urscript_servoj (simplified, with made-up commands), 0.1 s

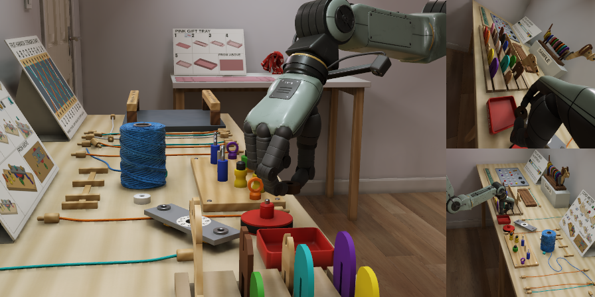R joints -42 14 83 9 -61 -16, 485 434 85, 0 0 -100, 56 83 0, 13, tips 22 33 129, 23 78 130, 8 53 78, -14 51 69. Torso joints 784. Camera 514 1228 318, 7 -97 -21, -100 -8 1
servoj([-0.7381, 0.2431, 1.4442, 0.1650, -1.0662, -0.2745])
rq_move(225)
set_thumb([0.022, 0.033, 0.129])
set_index([0.023, 0.078, 0.130])
set_middle([0.008, 0.053, 0.078])
set_ring([-0.014, 0.051, 0.069])
set_torso([0.784])

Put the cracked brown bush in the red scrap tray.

servoj([-0.7722, 0.2643, 1.3527, 0.1512, -0.9861, -0.2494])
rq_move(234)
set_thumb([0.022, 0.035, 0.128])
set_index([0.024, 0.074, 0.129])
